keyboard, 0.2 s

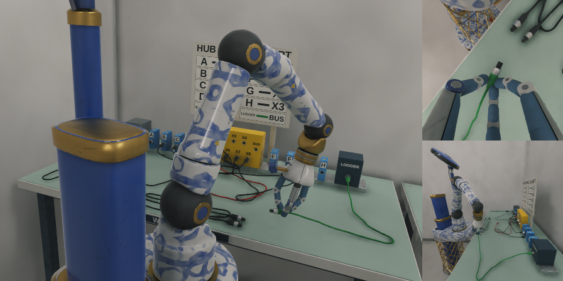R 233 475 880, -25 97 -6, 16 10 98, 8, tips 0 -16 147, 7 8 145, -7 6 144. Base. Camera 545, 2 31 95, 100 -6 0

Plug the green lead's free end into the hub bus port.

> x8 B -3 -11 0.0
